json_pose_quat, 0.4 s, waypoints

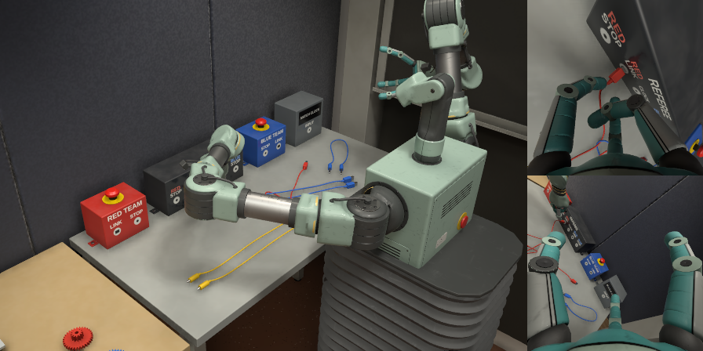R 347 -312 386, 83 56 -7, 54 -76 36, 142, tips 0 -82 147, 71 41 147, -71 41 147. L 644 166 86, 52 -3 -85, 85 -1 52, 33, tips 0 -28 102, 20 -11 147, -20 -12 147. Base. Camera -475 1109 1027, 58 -63 -53, -73 -68 1
{"right": {"position": [0.347, -0.312, 0.386], "rotation": [0.076, -0.648, -0.341, -0.677], "gripper": 0.142, "thumb": [0.000, -0.082, 0.147], "index": [0.071, 0.041, 0.147], "middle": [-0.071, 0.041, 0.147]}, "left": {"position": [0.644, 0.166, 0.086], "rotation": [0.198, 0.686, 0.675, 0.183], "gripper": 0.033, "thumb": [0.000, -0.028, 0.102], "index": [0.020, -0.011, 0.147], "middle": [-0.020, -0.012, 0.147]}, "base": [0.000, 0.000, 0.000]}

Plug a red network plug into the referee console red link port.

{"right": {"position": [0.347, -0.311, 0.386]}, "left": {"position": [0.654, 0.166, 0.054], "rotation": [0.182, 0.685, 0.681, 0.184], "index": [0.020, -0.012, 0.146], "middle": [-0.019, -0.011, 0.147]}}
